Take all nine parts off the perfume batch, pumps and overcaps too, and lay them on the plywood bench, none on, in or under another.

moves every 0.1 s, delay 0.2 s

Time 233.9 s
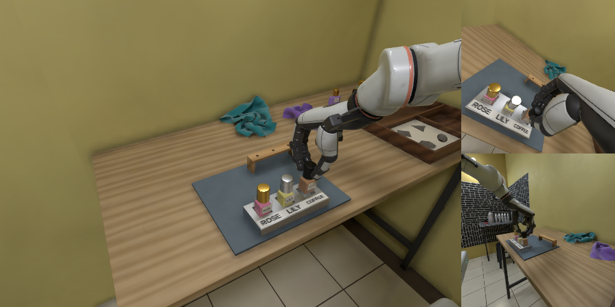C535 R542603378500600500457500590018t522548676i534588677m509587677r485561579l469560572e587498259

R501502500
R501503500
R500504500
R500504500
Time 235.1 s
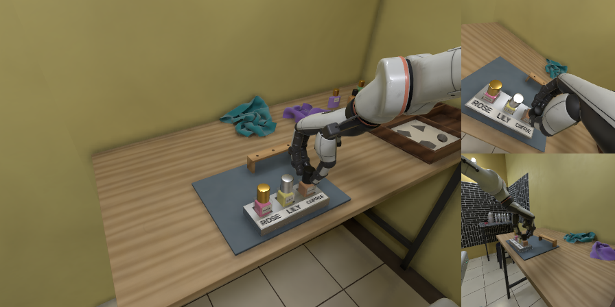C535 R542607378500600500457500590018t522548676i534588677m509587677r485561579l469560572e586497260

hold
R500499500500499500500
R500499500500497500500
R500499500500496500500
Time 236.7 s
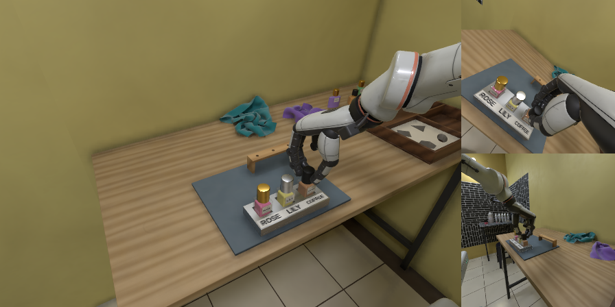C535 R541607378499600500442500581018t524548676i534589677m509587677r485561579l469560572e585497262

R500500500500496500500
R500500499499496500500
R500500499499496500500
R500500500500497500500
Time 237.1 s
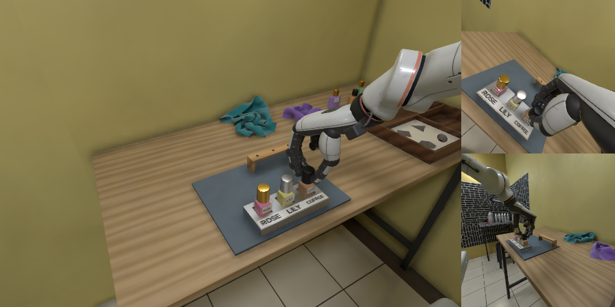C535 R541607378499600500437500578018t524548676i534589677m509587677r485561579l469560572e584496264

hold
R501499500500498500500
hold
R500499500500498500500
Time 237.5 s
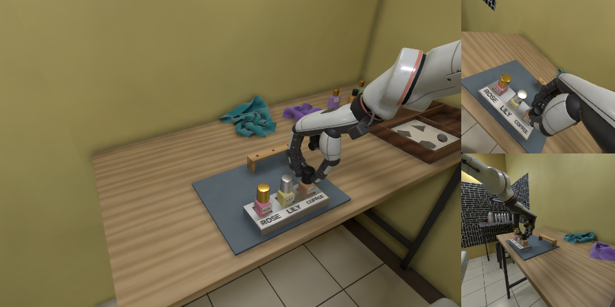C535 R541607378499600500434500575018t524548676i534589677m509587677r485561579l469560572e584496265

hold
hold
hold
hold
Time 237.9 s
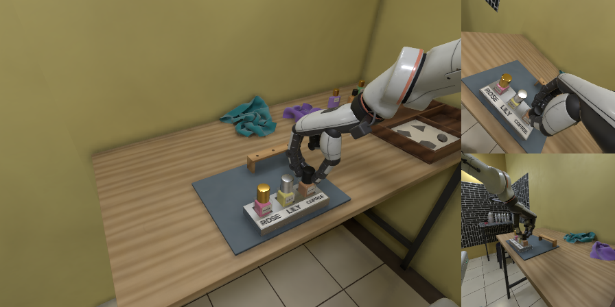C535 R541607378500600499433500574018t523548676i534589677m509587677r485561579l469560572e584496265

Rt497516495
hold
hold
hold
hold
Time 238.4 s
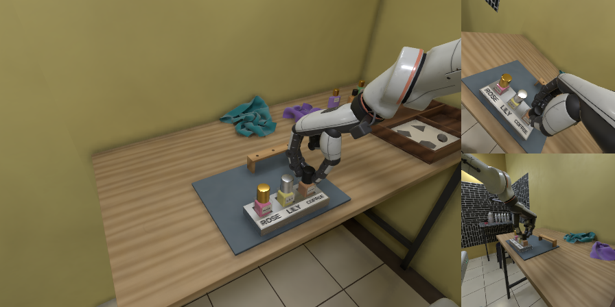C535 R541607378500600499433500574018t522548676i534589677m509587677r485561579l469560572e584496265

hold
hold
hold
hold
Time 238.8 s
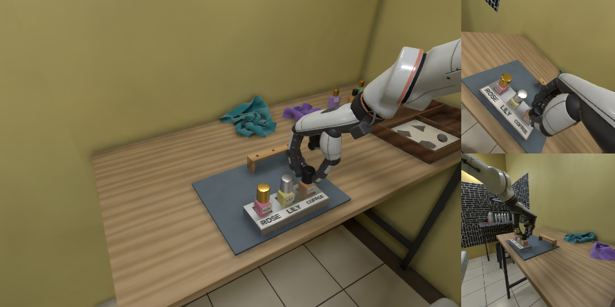C535 R541607378500600499433500574018t522548676i534588677m509587677r485561579l469560572e584496265

hold
hold
hold
hold
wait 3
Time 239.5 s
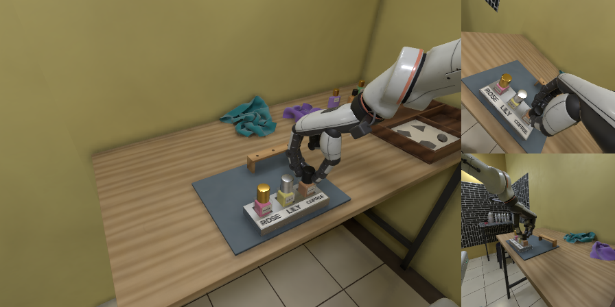C535 R541607378500600499433500574018t521548676i534588677m509587677r485561579l469560572e584496265

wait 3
R501500499500496500500
R501500499500493500500
R500499500500492501500
R500499500500492501500
R500499500500492500500
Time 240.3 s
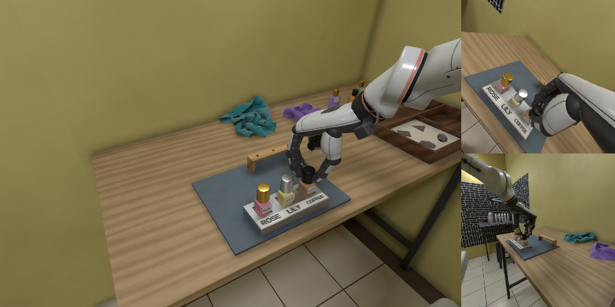C535 R542607377500600500429500570018t522548676i534588677m509587677r485561579l469560572e583496266

R500498500500492500500
R500498500499492500500
R500498499499492500500
R500498499500491501500
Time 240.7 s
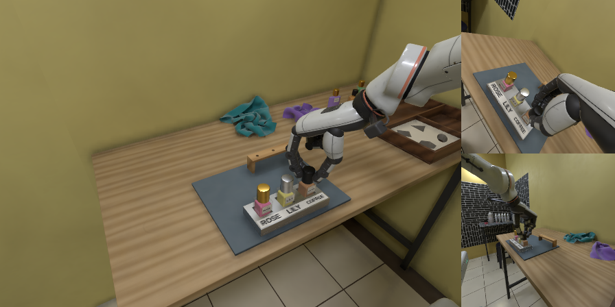C535 R542607378500600500421500562018t522548676i534588677m509587677r485561579l469560572e582496269

R500498500500492501500
R501499500499494500500
R500500500499496500500t501515495m500491496
R500499500500497500500
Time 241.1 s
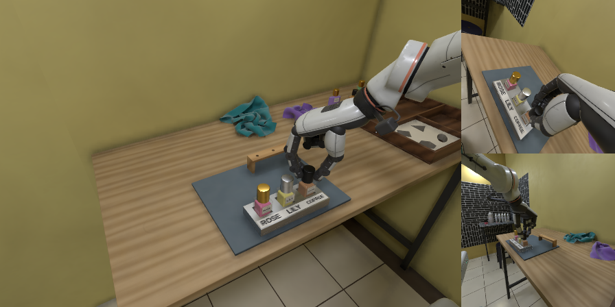C535 R541606377499600500414499551018t521548676i534588677m509588677r485561579l469560572e582495273

R501499499500498500500
R501500499500498500500
R500500500500497500500
R500499500500495500500
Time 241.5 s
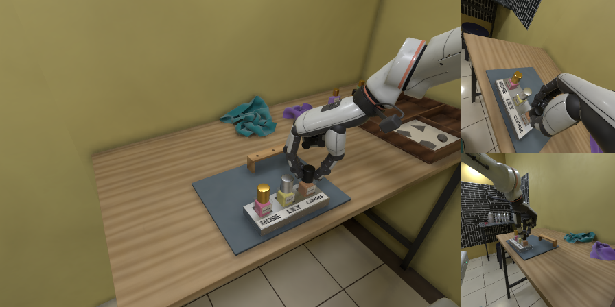C535 R542606377499600500412500547018t521548676i534588677m509588677r485561579l469560572e582495274

R500499499500494500500
R500499500500493500500
R500499500500492500500t502516495
R501500500499492500500
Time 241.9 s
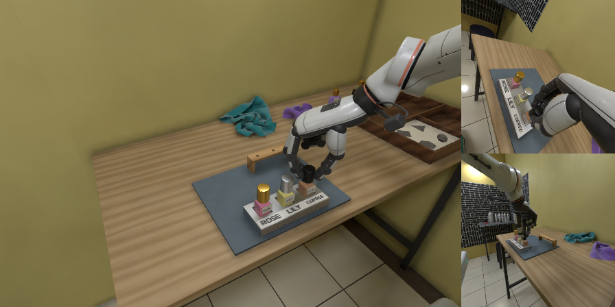C535 R541606377500600500409500541018t521548676i534588677m509588677r485561579l469560572e582495276

R501499500499492500500
R501499500500492500500
R501499499500493500500
R500499499500496500500
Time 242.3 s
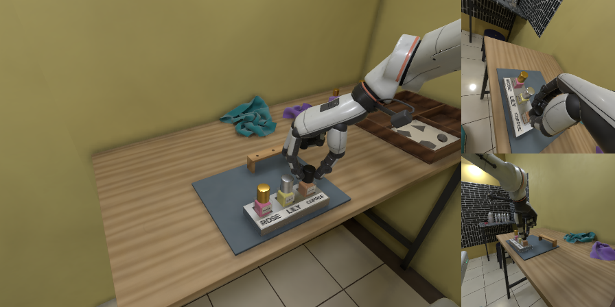C535 R542606377500600499404500529018t521548676i534588677m509587677r485561579l469560572e581495280

hold
hold
hold
R500499500
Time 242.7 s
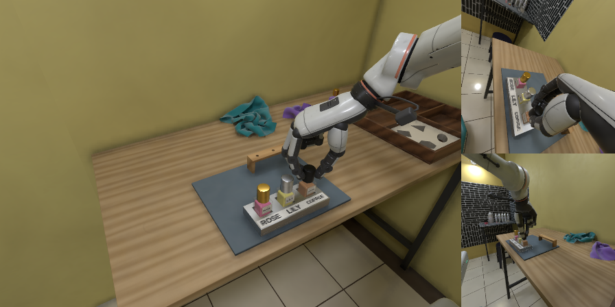C535 R542605377500600500403500523018t522548676i534588677m509587677r485561579l469560572e581496282

R500496500
R500494499
R501494499
R501494499
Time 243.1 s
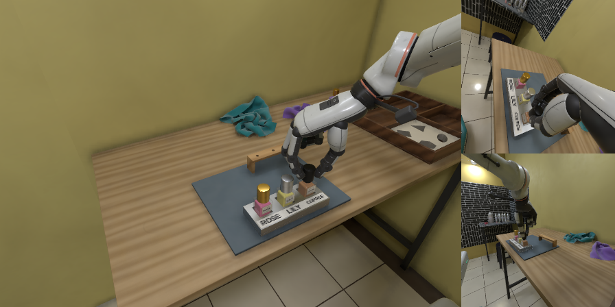C535 R541605377500600500403500523018t522548676i534588677m509587677r485561579l469560572e581496282

R500494499
R500494499
R500494500
R500494500
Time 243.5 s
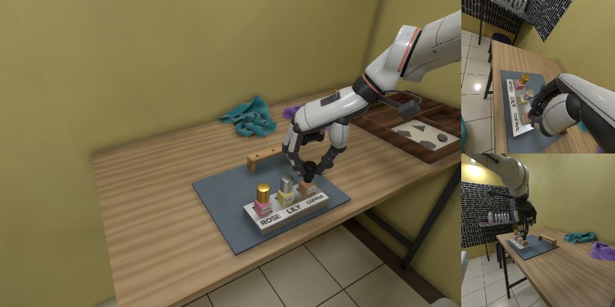C535 R541602377500600500403500523018t522548676i534588677m509587677r485561579l469560572e581495280

R500494500
R501494500
R501494500
R500494500
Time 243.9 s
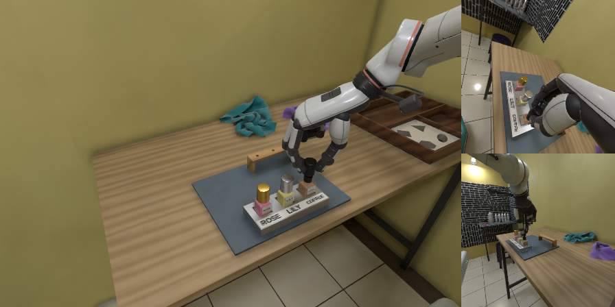C535 R541600377500600500403500523018t522548676i534588677m509587677r485561579l469560572e581495279

R500494500t502516495i498493498
R501493500
R501493500
R500493500
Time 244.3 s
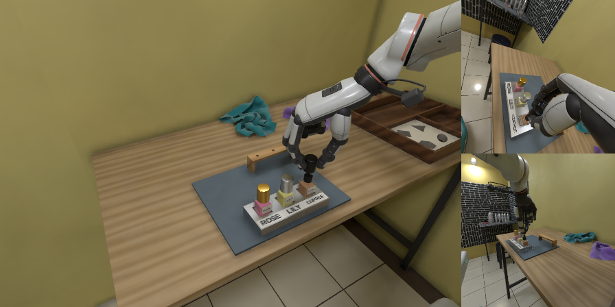C535 R541597377500600500403500523018t522548676i534588677m509587677r485561579l469560572e581495279

R500494500
R501495500
hold
hold
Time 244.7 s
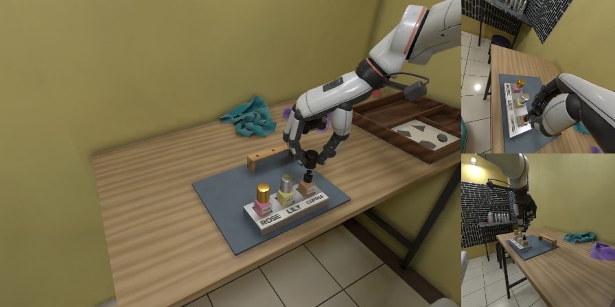C535 R541595377500600500403500523018t522548676i534588677m509587677r485561579l469560572e581495278

hold
R506500503500502500500
R513501507500504500500
R521501512500506500500
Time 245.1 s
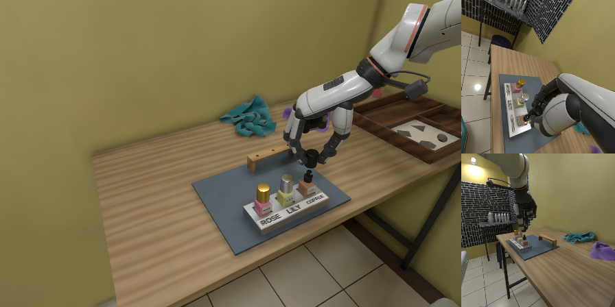C535 R542594378500600500403500523018t522548676i534588677m509587677r485561579l469560572e581495278

R526502517500508500500
R528501518500508500500
R529502518500509499500
R529503517500509499500
